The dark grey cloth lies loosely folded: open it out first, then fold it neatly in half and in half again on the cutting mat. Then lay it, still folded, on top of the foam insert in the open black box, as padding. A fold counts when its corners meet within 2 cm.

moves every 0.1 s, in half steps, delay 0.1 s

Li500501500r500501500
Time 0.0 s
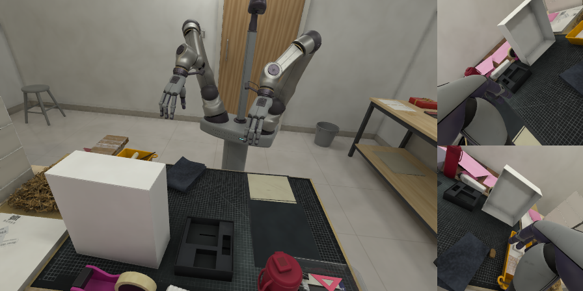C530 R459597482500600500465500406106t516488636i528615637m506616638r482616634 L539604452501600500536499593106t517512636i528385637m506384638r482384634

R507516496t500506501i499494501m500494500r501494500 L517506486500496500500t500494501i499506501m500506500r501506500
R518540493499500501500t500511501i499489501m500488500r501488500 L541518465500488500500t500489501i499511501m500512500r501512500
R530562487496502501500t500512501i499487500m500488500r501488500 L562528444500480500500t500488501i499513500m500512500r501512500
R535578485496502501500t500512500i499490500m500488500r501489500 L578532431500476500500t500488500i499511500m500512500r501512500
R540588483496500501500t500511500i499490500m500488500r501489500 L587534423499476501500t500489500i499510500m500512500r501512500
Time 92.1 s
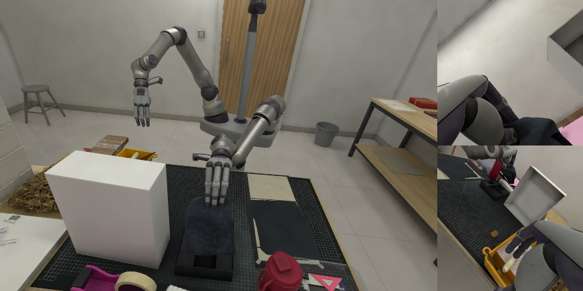C530 R421616494501600500518500402060t516513637i526589638m505590638r485590633 L501608358495555416504584554006t510467637i522447637m506442641r488446634

L499550484
L500566486
L500560497501498501500
L501556513510498501500
L501548530517500500500
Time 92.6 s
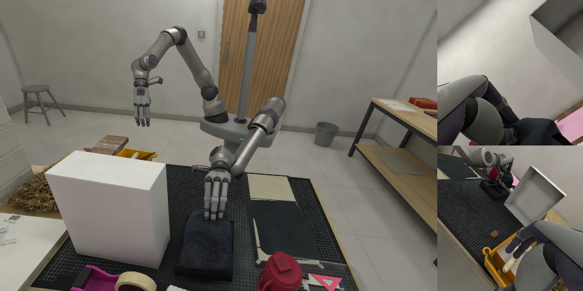C530 R421616494501600500518500402060t516513637i526589638m505590638r485590633 L501621356495555417503583555006t510467637i522447637m505442641r488446634

L504540541521500499500t511458482
L503538545523500497500
L503534545527500499500
L503534542531500497500
L501528535531500497500
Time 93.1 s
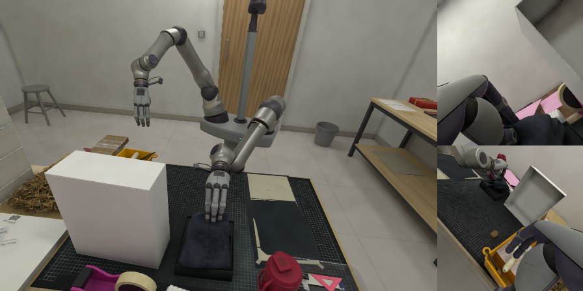C530 R421616494501600500518500402060t516513637i526589638m506590638r485590633 L501633367495571430504571571006t510468637i522448637m505443640r488447634

L500522525528500497500
L500512514517500500500r500504498
hold
hold
L500498500501498499500
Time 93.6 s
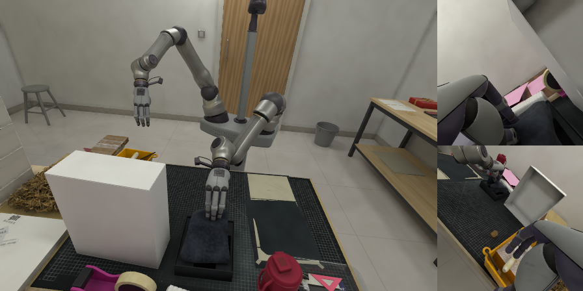C530 R421616494501600500518500402060t516513637i526589638m506590638r485590633 L502639374496583444505556583006t510468637i522449637m506443640r488448633

hold
hold
hold
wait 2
L501498499503500500500
L500486494510500499500
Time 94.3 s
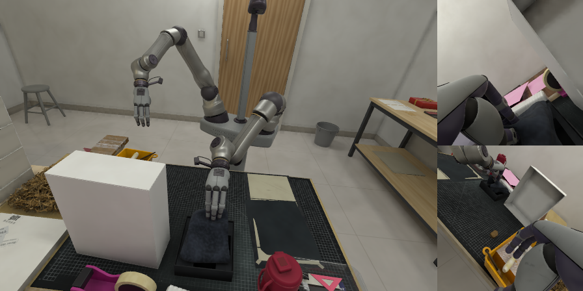C530 R421616494501600500518500402060t516513637i526589638m506590638r485590633 L502638374497583444505556583006t510468637i522449637m506443640r488448633

L501472490517500500500
L501468490518500499500
L500474492516500499500
L497486497510500499500
L500494500t510456482
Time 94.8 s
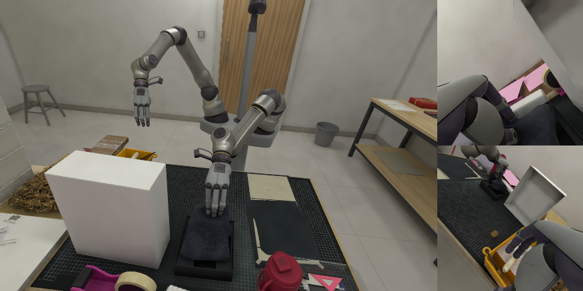C530 R421616494501600500518500402060t516513637i526589638m506590638r485590633 L502632372497590456505544590005t511468637i522449637m506444640r488448633

hold
hold
hold
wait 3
L500502514511502500500
L503504528520502500500
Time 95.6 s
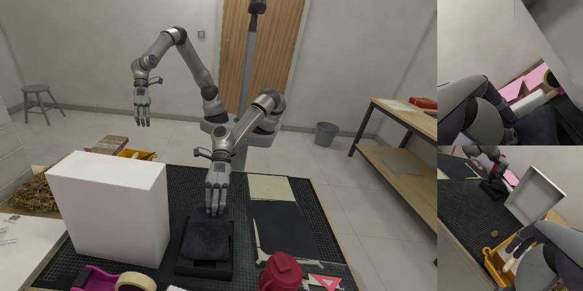C530 R421616494501600500518500402060t516513637i526589638m505590638r485590633 L502632372498591458505542590005t510468637i522449637m505444640r488448633

L503504534524500499500
L501506533524500499500
L500508531521500499500
L501510527518500499500
L500508517
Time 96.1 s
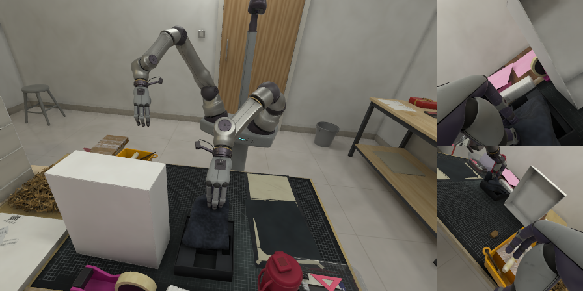C530 R421616494501600500518500402060t516513637i526589638m506590638r485590633 L502634382498597477506523597005t511469638i522450636m505444639r488448633

hold
L501500501
hold
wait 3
L503512508499498499500
L504522516493496499500
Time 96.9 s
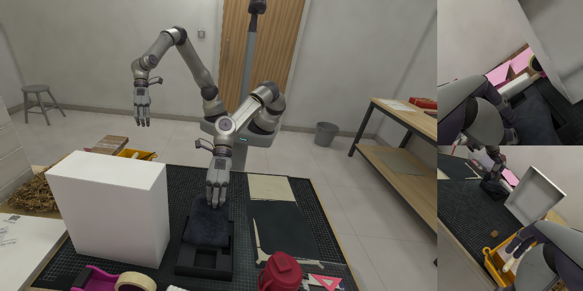C530 R421616494501600500518500402060t516513637i526589638m506590638r485590633 L502635383498598480507521598005t511469638i522450636m505444639r488449633

L503526511483498500500
L501524507473500501500
L500522500469500503500
L499518493470500504500
L499512487469500503500
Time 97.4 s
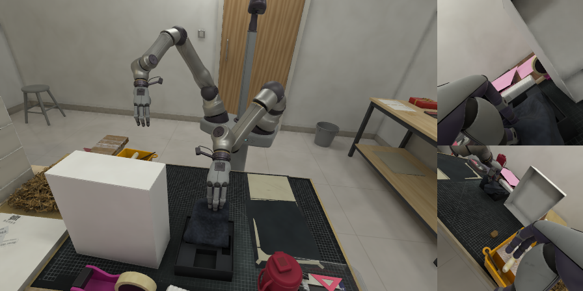C530 R421616494501600500518500402060t516513637i526589638m505590638r485590633 L503641385499592461505539592005t511468638i522449637m506444640r488448633

L499508484469500503500
L499510484469500503500m500516491
L500508483466500503500
L499508482466500503500
L499508482470500501500
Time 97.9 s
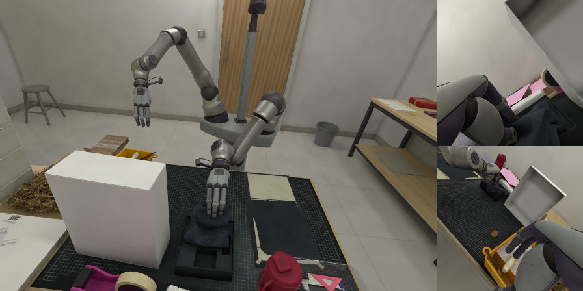C530 R421616494501600500518500402060t516513637i526589638m505590638r485590633 L502643380497577436504564577005t511467637i522448637m505443641r488448633

L500506489482500501500
hold
L501500499497500500500
hold
L500496497
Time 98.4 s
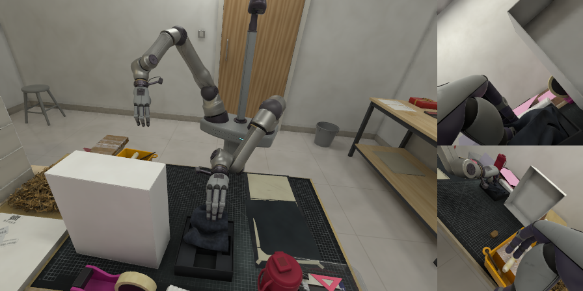C530 R421616494501600500518500402060t516513637i526589638m505590638r485590633 L502643377496567426504574567005t511466637i522447637m506442641r488447633

L500476492497500500500
L501452484494500500500
L503438480493500501500
L501436479
L503436475494500500500
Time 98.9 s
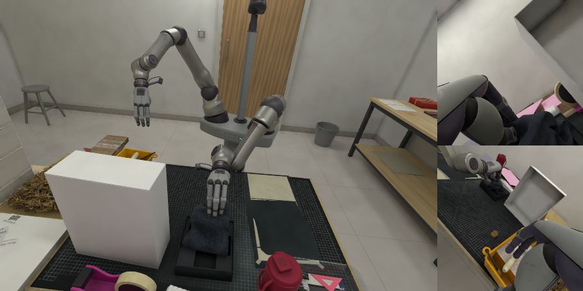C530 R421616494501600500518500402060t516513637i526589638m506590638r485590633 L503635374496565424504576565005t511466637i522447637m505442641r488447633

L502442470493500501500
L504446462493500501500
L504450453494502500500
L504460451494500500500
L504470451494500500500
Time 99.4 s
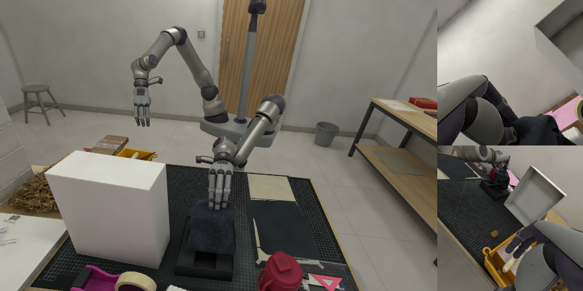C530 R421616494501600500518500402060t516513637i526589638m506590638r485590633 L503619364496562421504579562005t511466637i522447637m506442641r488447633

L506490455496500501500
L506510463
L504530482
L506542500
L508542517504502499500
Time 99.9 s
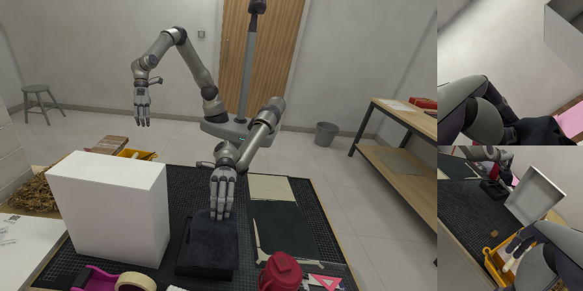C530 R421616494501600500518500402060t516513637i526589638m506590638r485590633 L505618354496560420503580560005t511466637i522447637m506442641r488447633

L511540528511506500500
L515530533514506500500
L515530535517506497500
L513526538520506497500
L514528540521506499500
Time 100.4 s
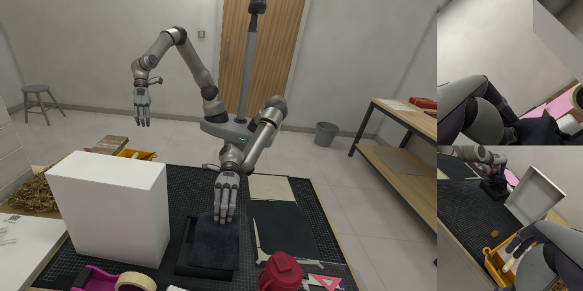C530 R421616494501600500518500402060t516513637i526589638m506590638r485590633 L508628362493568427507574567005t511466637i522448637m506442641r488448633

L511528537523508497500
L508528534524508496500
L504526530524506496500
L503520523520506497500
L501510513511504497500
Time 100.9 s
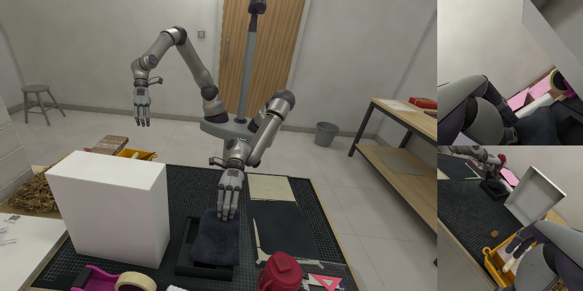C530 R421616494501600500518500402060t516513637i526589638m505590638r485590633 L511636372491582443513558580005t511467637i522448637m506443640r488449633

hold
L499500501503500500500
hold
L500500500
hold
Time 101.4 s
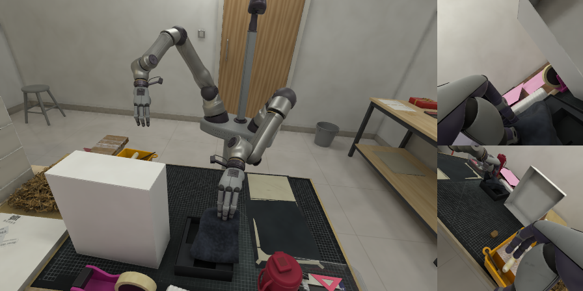C530 R421616494501600500518500402060t516513637i526589638m505590638r485590633 L511638374491585448515553583005t511467638i522448637m506443640r488449633

hold
L500490503516498496500
L501480507531496494500
L499476510534494494500
L499482510533494496500
L499496516530494496500
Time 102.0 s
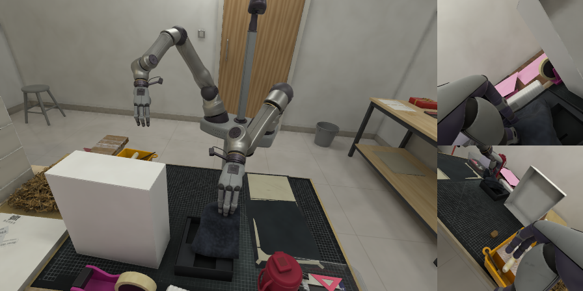C530 R421616494501600500518500402060t516513637i526589638m506590638r485590633 L511634376495594466514535593005t511467638i522449637m505444640r488449632

L501510518524494496500
L499512516516496496500
hold
hold
hold
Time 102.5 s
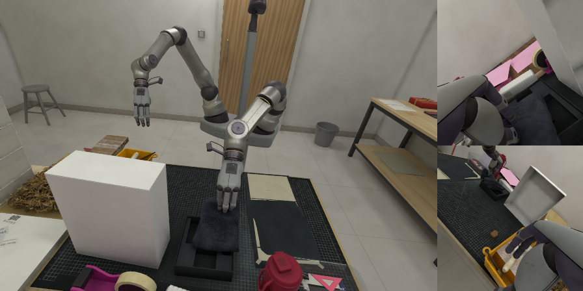C530 R421616494501600500518500402060t516513637i526589638m506590638r485590633 L511636379498598480511520597004t511468638i522449637m506444639r488449632

hold
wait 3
L501510499499498501500
L500520494496498501500
L501524493496500501500
L500520494496500501500
